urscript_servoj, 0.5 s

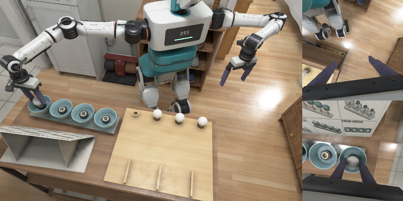R joints 73 109 -86 55 -78 83 -24, 129 -794 107, 0 0 -100, -51 -86 -1, 48. L joints 99 65 -89 129 -81 94 -115, 344 250 163, 0 0 -100, 0 100 0, 128. Torso joints 307. Base. Camera 893 -443 935, -57 22 -79, 32 95 3
servoj([1.2663, 1.9071, -1.5002, 0.9648, -1.3578, 1.4515, -0.4146]) # right
rq_move(159) # right
servoj([1.7283, 1.1272, -1.5595, 2.2544, -1.4208, 1.6459, -2.0067]) # left
rq_move(0) # left
set_torso([0.307])
set_base([0.000, 0.000, 0.0000])

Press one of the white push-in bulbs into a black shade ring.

servoj([1.2649, 1.9094, -1.5000, 0.9728, -1.3580, 1.4487, -0.4089]) # right
rq_move(123) # right
set_base([0.000, 0.000, 0.0005])
